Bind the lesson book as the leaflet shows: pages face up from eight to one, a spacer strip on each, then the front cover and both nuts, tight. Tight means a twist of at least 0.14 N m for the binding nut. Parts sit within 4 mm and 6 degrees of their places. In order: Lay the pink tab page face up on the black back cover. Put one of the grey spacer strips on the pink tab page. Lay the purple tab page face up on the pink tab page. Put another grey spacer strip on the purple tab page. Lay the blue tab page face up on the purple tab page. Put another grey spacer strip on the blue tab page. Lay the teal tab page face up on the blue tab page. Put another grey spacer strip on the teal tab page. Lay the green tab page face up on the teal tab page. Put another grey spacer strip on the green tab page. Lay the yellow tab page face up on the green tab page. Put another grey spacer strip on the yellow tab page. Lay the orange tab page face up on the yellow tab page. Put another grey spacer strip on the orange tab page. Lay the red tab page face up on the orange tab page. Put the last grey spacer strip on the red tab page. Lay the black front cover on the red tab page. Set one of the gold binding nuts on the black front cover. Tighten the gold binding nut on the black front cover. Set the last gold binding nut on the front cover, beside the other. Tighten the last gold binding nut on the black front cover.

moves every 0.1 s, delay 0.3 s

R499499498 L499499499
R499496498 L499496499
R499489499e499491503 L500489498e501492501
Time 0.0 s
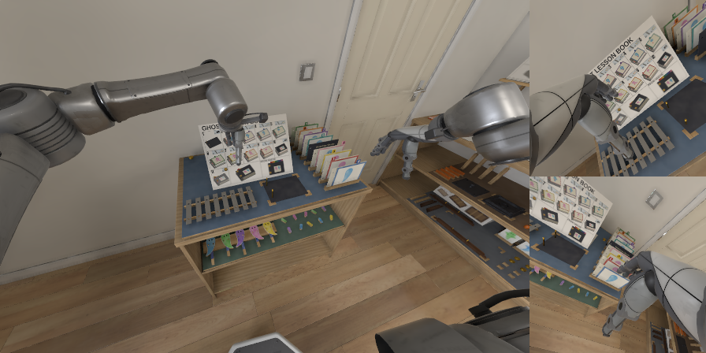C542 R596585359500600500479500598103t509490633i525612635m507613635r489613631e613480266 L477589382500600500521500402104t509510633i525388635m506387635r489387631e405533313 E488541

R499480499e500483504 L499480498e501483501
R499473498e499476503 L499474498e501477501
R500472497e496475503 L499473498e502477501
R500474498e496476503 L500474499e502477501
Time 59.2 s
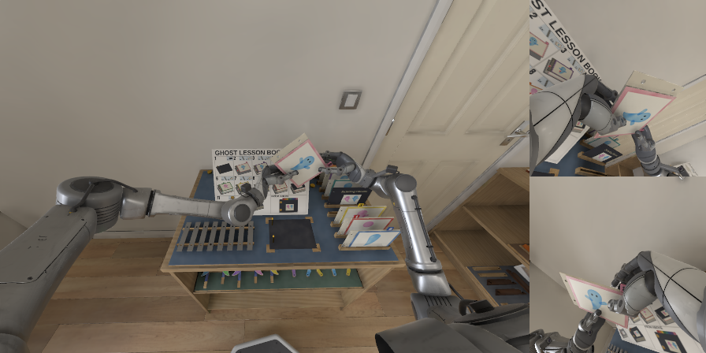C542 R548595371401499486487485598026t515529634i525571636m507572636r489572631e605634272 L524598366597487519519497402000t517460634i529446634m507444635r489444632e404576311 E488541

R506498500 Lt502471487i496516492
R513497500 Lt502471487i497517492
R519496501 Lt502471487r500502499
R522496501 Lt502471487
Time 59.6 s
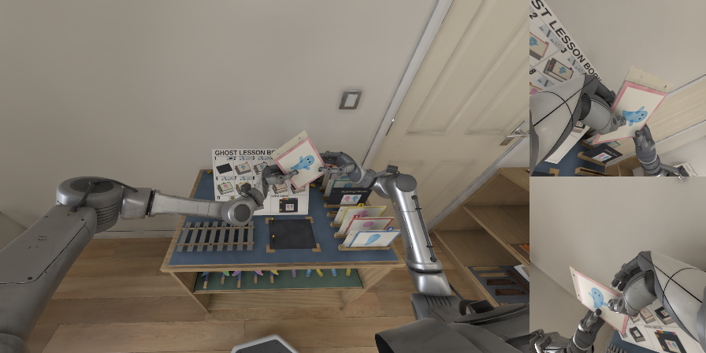C542 R548595371401499486487485598026t515529634i525571636m507572636r489572631e606634272 L524598366597487519519497402000t517458634i524441635m506445635r488447630e404576311 E488541

R523495502 Lt502471487i495515493
R521496501 Lt502471486r501504498
R519496501 Lt502471487
R515497500 Lt502471487i495516493
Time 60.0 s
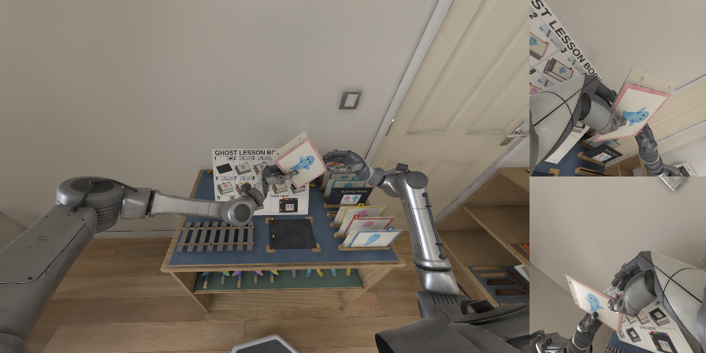C542 R555594372401499486487485598026t515529634i525571636m507572636r489572631e608632272 L524598366597487519519497402000t517459634i527443635m506444635r488446631e404576311 E488541

R511497500 Lt502471487
R506498499 Lt502471487
R502498499 Lt501472487i498518491r500502499
Lt501472487i498519491
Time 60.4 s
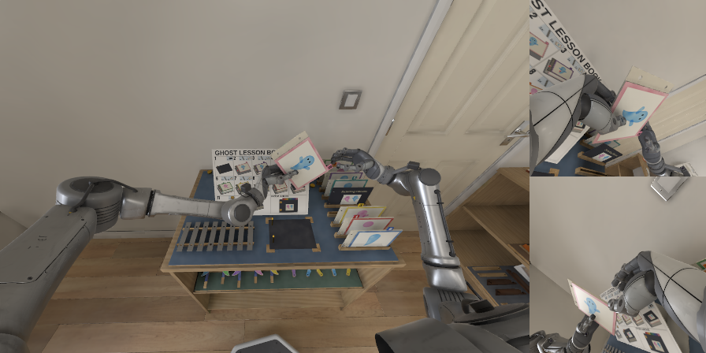C542 R564593373401499486487485598026t515529634i525571636m507572636r489572631e611630273 L524598366597487519519497402000t517458634i524442635m506444635r489447630e404576311 E488541

Lt501472487
Lt501471487i496516492
L499499498500500499500t501472487i498517492
L500500497499499498500t501472487i498518492
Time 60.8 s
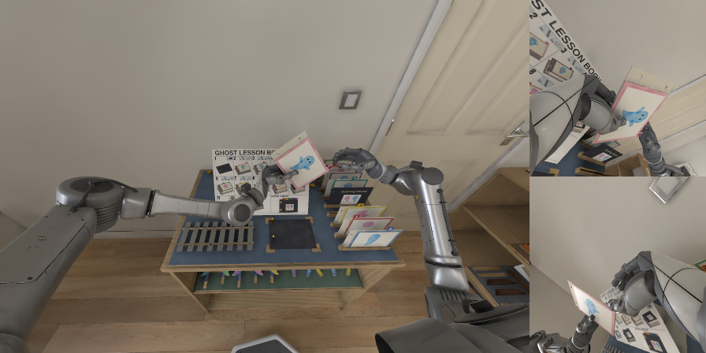C542 R565593373401499486487485598026t515529634i525571636m507572636r489572631e612630273 L524598366597487519519497402000t517458634i524442635m506444635r489447630e404576311 E488541

L500501497498499498500t501472487e503502501
L500503496496498497500t501472487
L500504495495497496500t501472488
L501505493494497496500t500472488r500501500
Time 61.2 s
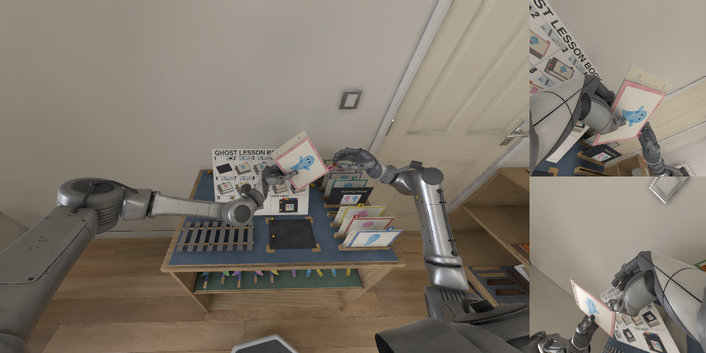C542 R565593373401499486487485598026t515529634i525571636m507572636r489572631e612630273 L524598365597486520519495402000t517458634i523441635m506445635r489447630e404577311 E488541

L501506492493497495500t500472487i500519491
L501507491492496494500t500472487
L501508491491495493500t500472487r500502499
L501508491490495493500t500472488i499518492
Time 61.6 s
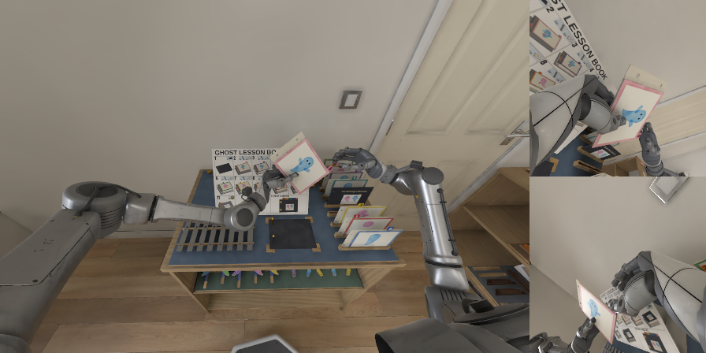C542 R565592373401499486487485598026t515529634i525571636m507572636r489572631e612629273 L525600364595483524522487403000t517458634i521441635m506445635r489448630e405580310 E488541

L502509490489495493500t500472488
L502509490490495493500t499472487
L502509490490494492500t500471487i497516493
L502509491490494492500t500471487
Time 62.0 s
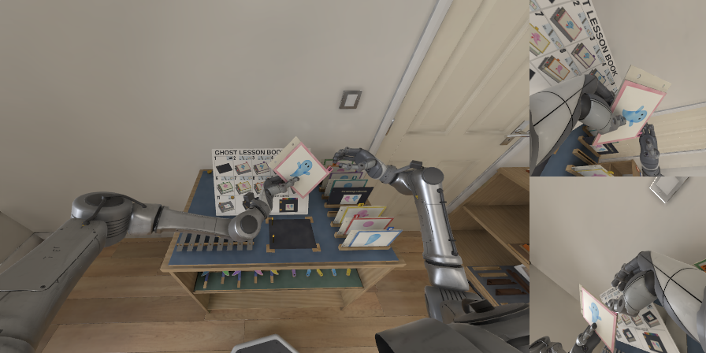C542 R565592373401499486487485598026t515529634i525571636m507572636r489572631e612629273 L525603361592478533526472408000t517458634i525442635m506444635r489447630e406586308 E488541

L502509491490495493500t500471487i496515494
L502509491490495493500t500471487i495514494
L502509490490495493500t500471487r500505498
L502508490490495493500t500471487i497515493
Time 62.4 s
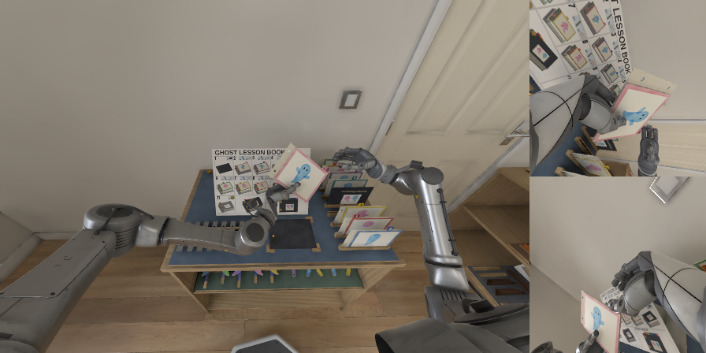C542 R565592373401499486487485598026t515529634i525571636m507572636r489572631e612630273 L526607359586474543529456415000t517459634i527443635m506444635r489446631e409594306 E488541

L501507491491495493500t500471487i497516493
L502506492492496494500t500471487
L502505493493496495500t499471487
L501505495494497496500t499471487i499517492
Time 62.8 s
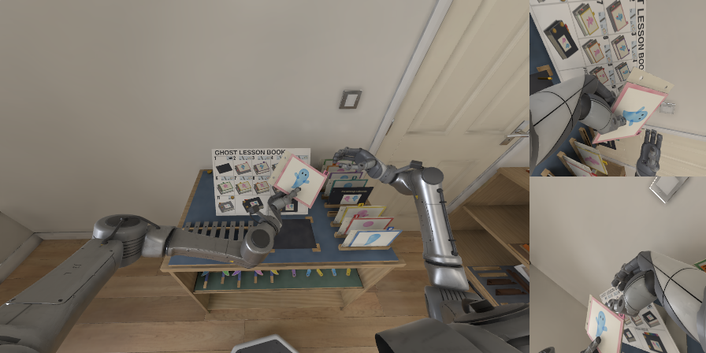C542 R565592373401499486487485598026t515529634i525571636m507572636r489572631e612629273 L527611356580473553530441425000t517459634i525442635m506444635r489447631e412600303 E488541

L500504495495497496500t499471487i499518492m500508496r500502499
L500502496497498497500t499471487i498517492
L500501497498499498500t499471487i496515493r500504498
Lt499471487
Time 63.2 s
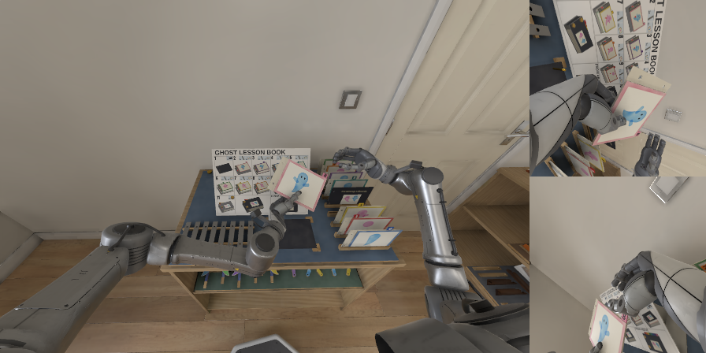C542 R565592373401499486487485598026t515529634i525571636m507572636r489572631e612629274 L527613354576473559529433432000t517459634i524442635m506445635r489448630e414605301 E488541

Lt499471487
Lt499471487i498516493
Lt499471487i498517492
Lt499471487i498517492
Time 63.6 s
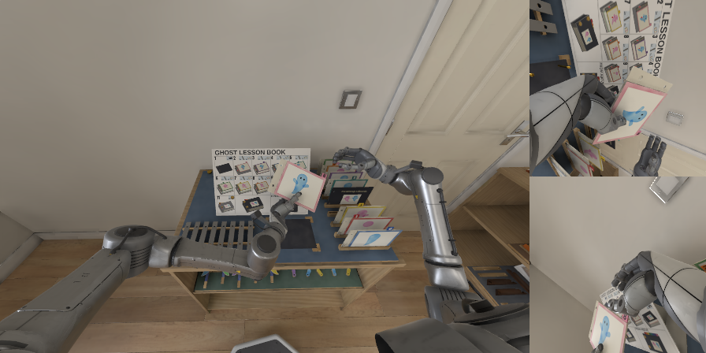C542 R565592373401499486487485598026t515529634i525571636m507572636r489572631e612629274 L527614354574473561528430435000t517459634i524442635m506444635r489447630e415607300 E488541

Lt499471487
L499500498499499499500t499471487r500502499
L500502497498499499500t499471487i497516493
L500504495496498498500t499471487i497515493
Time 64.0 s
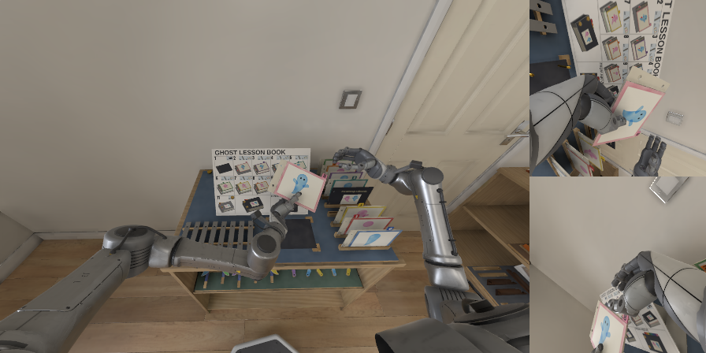C542 R565592373401499486487485598026t515529634i525571636m507572636r489572631e612629274 L527614354574473561528430435000t517459634i524442635m506445635r489448630e415607300 E488541

L501506494495497496500t498471487
L501509492494496495500t498471487i498517493
L501511491492495494500t498471487i497516493
L501512490491494494500t498471487i497516493
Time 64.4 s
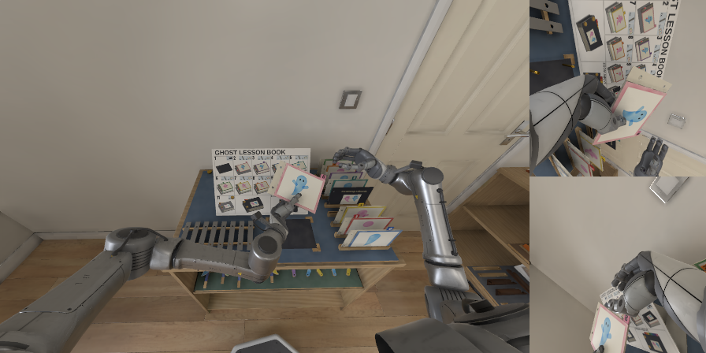C542 R565592373401499486487485598026t515529634i525571636m507572636r489572631e612629274 L527616353572474564528427438000t517459634i524442635m506445635r489447630e416608300 E488541

L502513490490494493500t498471487
L503514490490494493500t498472487i498517492
L502514490490494493500t498471487i497516493
L502513489490494493500t498471487i497515493
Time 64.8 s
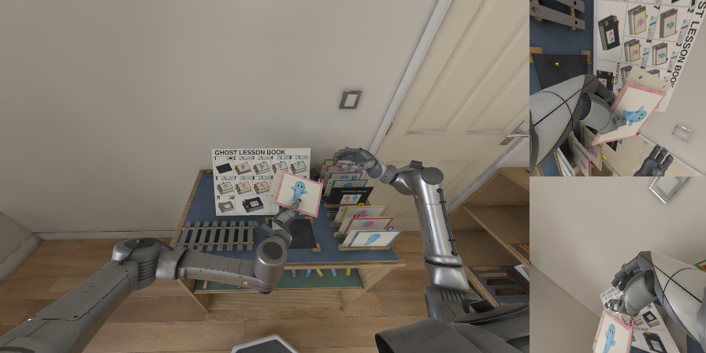C542 R565592373401499486487485598026t515529634i525571636m507572636r489572631e612629274 L528621350565476572526418449000t517459634i524442635m506445635r489447630e419614296 E488541

L501513490490494493500t498471487
L502514490490494492500t498471487
L502514490490494493500t498471487
L502513491490494493500t498471487
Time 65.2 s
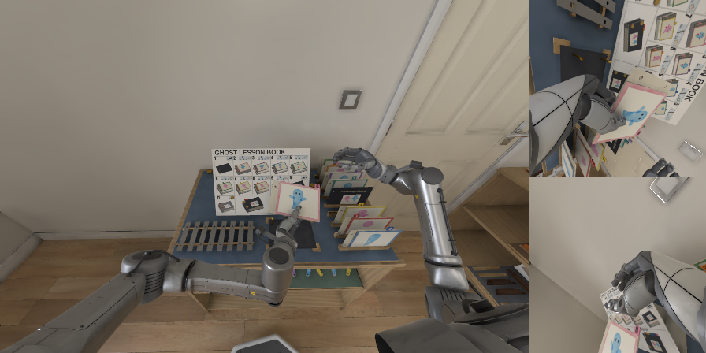C542 R565592373401499486487485598026t515529634i525571636m507572636r489572631e611629274 L528627347556481580521409464000t517459634i525442635m506445635r489447630e424621291 E488541

L502511491491495494500t498472487
L502511492492495495500t498472487
L502510492493495495500t498471487
L502512493493496495500t498472487
